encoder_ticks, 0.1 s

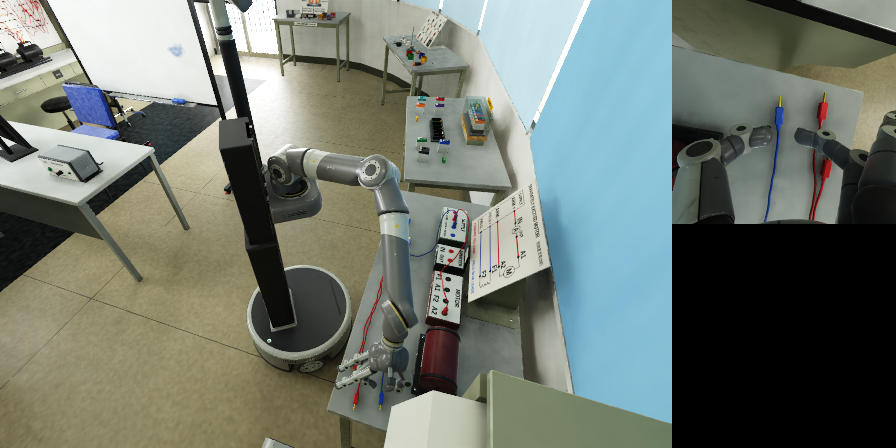R joints 46 71 -48 77 -124 -45 -62, 185 -708 48, -21 -29 -93, -91 41 8, 25, tips 0 -25 158, 30 125 157, 0 23 160, -30 124 157. Torso joints 814. Base. Camera -4 -1007 1062, 16 70 -70, 97 -25 -3
2568,2854,1502,2920,634,1540,1348,25,0,-25,158,30,125,157,0,23,160,-30,124,157,814,0,0,2048

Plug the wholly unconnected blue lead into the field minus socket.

2575,2878,1501,2904,636,1563,1342,25,0,-25,158,30,124,157,0,24,160,-30,124,157,814,0,0,2048
